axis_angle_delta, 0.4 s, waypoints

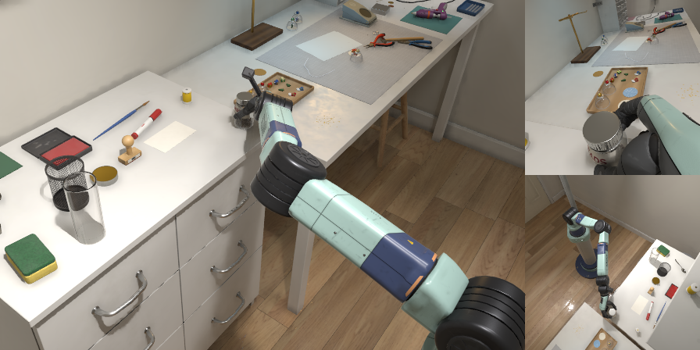R 840 251 847, 53 53 -67, 71 -70 0, 47, tips 15 16 124, 24 77 125, 6 79 125, -9 41 57, -21 41 52. Camera -394 440 1662, 75 -15 -64, -16 -99 5

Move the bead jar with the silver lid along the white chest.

position: -0.1 0.0 1.3; gripper: 3.2; thumb: 0.1 2.0 -0.4; index: -0.1 -1.1 -0.2; middle: 0.1 -1.1 -0.3; ring: -0.1 0.1 -0.1; little: 0.0 0.0 0.0
